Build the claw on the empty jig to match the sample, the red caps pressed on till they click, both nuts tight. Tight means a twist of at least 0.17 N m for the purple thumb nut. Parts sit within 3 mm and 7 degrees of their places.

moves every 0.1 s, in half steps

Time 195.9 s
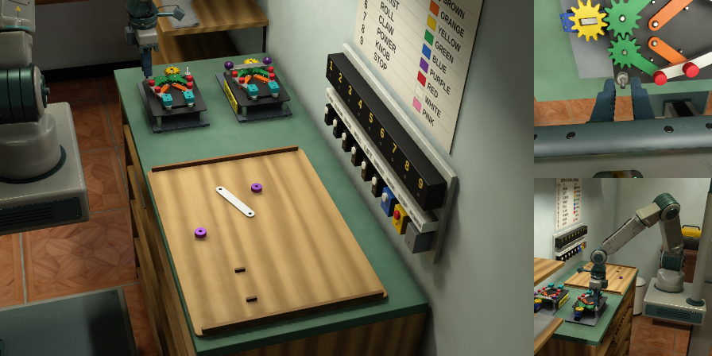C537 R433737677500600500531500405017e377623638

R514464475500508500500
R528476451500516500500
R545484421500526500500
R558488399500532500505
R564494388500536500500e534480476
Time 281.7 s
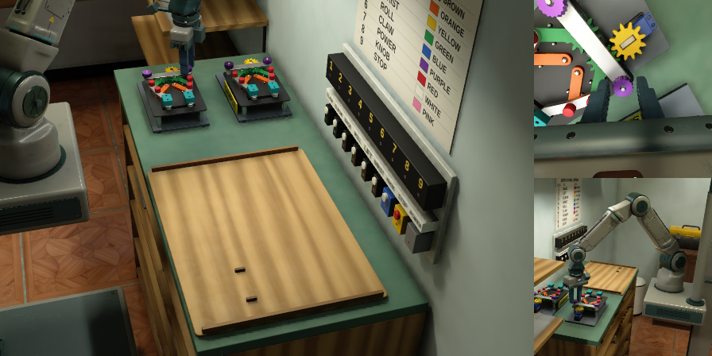C537 R458739684500600500514500599031e415625630

R500500500500400500500
R500500500502420500500e518500487
R500500500502450500500
R500500500500478500500
hold
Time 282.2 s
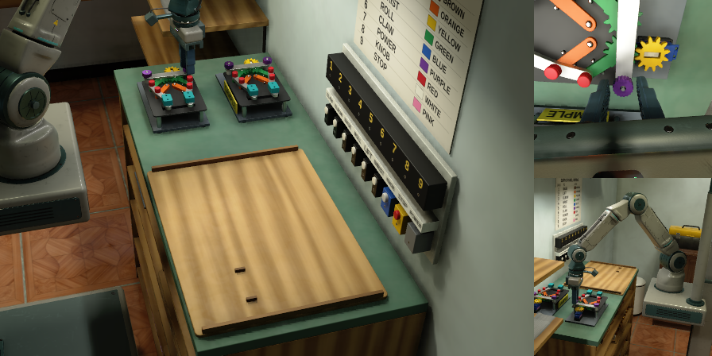C537 R458739684501600501456500590031e420625627

hold
hold
R500500498500500500469
hold
hold
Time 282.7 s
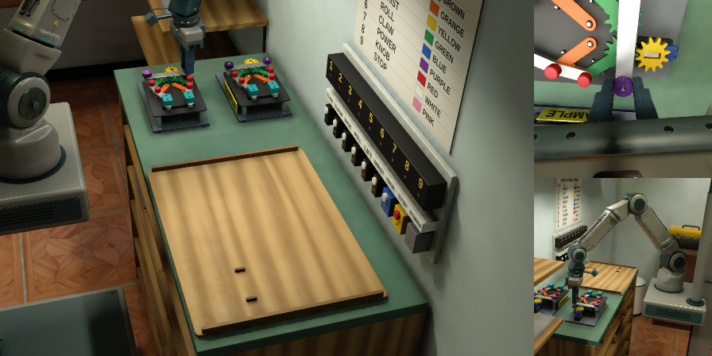C537 R458740684501600501455500589022e420625627

hold
R500498500500512500500
R500498500500534500500
R500500500500564502500
R500500500500590500500
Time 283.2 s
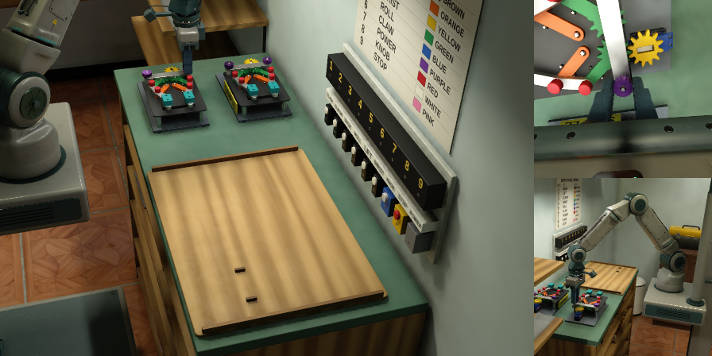C537 R458740684500600500487500599022e418625628

R500500500500606500500
R500500500500610500500e467502522
R500500500500610500500
R500500500500610500500
R500500500500612500500
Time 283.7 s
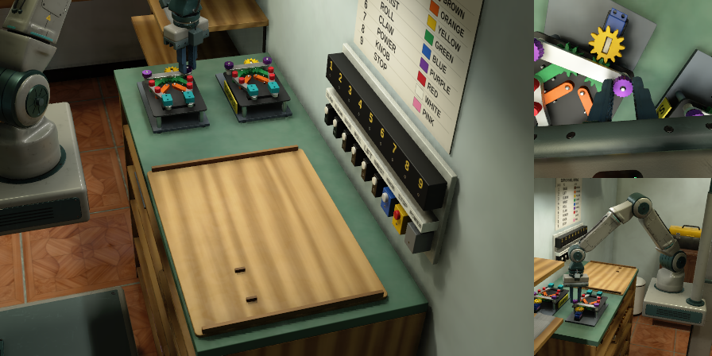C537 R458740684500600501576500565022e411625634

R500500500500612500500e466508524
R500500500500612500500
R500500500500610500500
R500500500500610500500
R500500500500612500500e466514526
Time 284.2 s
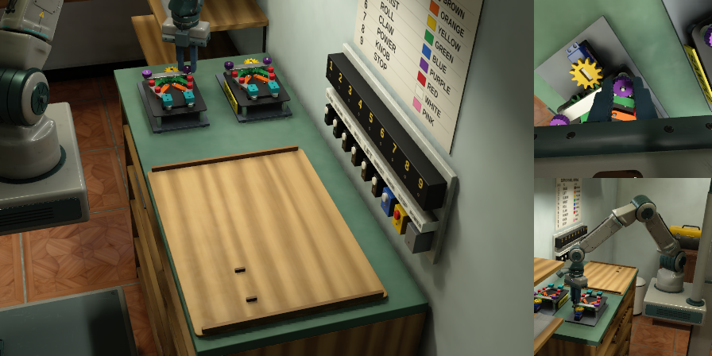C537 R458740684500600501596500471022e403627639

R500500500500612500500
R500500500500610500500
R500500500500610500500
R500500500500612500500e468522526
R500500500500612502500
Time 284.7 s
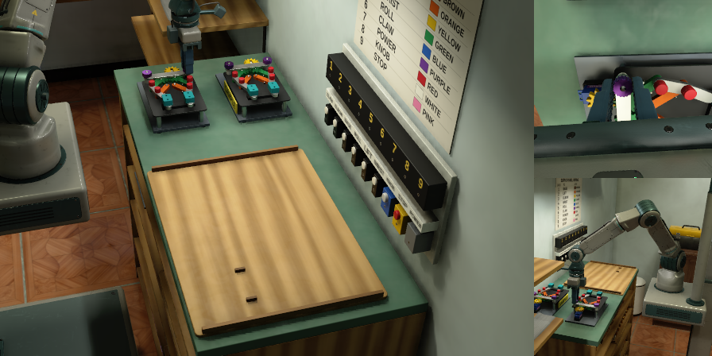C537 R457740684500600501526500403022e395632646

R500500500500610502500
R500500500500610500500e470526525
R500500500500612500500
R500500500500612500500
R500500500500612500500e472532525
